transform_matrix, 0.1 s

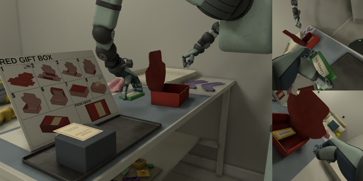R 507 -296 923, -7 16 -98, 85 52 3, 0, tips 29 55 86, 17 35 53, 4 34 54, -8 32 49. L 374 244 893, -16 -7 -98, -26 97 -2, 81, tips 12 14 101, 18 -94 101, 3 -94 102, -10 -95 100. Base. Camera -275 858 1123, 70 -68 -23, -70 -72 1
right matrix: -0.521 0.851 -0.068 0.507 0.835 0.525 0.163 -0.296 0.175 0.028 -0.984 0.923; gripper: 0.000; thumb: 0.029 0.055 0.086; index: 0.017 0.035 0.053; middle: 0.004 0.034 0.054; ring: -0.008 0.032 0.049
left matrix: -0.953 -0.256 -0.162 0.374 -0.248 0.967 -0.065 0.244 0.174 -0.022 -0.985 0.893; gripper: 0.081; thumb: 0.012 0.014 0.101; index: 0.018 -0.094 0.101; middle: 0.003 -0.094 0.102; ring: -0.010 -0.095 0.100
base: 0.000 0.000 0.000

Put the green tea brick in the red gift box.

right index: 0.017 0.035 0.054
left matrix: -0.946 -0.289 -0.149 0.375 -0.281 0.957 -0.070 0.173 0.163 -0.024 -0.986 0.896; thumb: 0.011 0.001 0.104; index: 0.018 -0.085 0.104; middle: 0.003 -0.090 0.103; ring: -0.010 -0.091 0.101
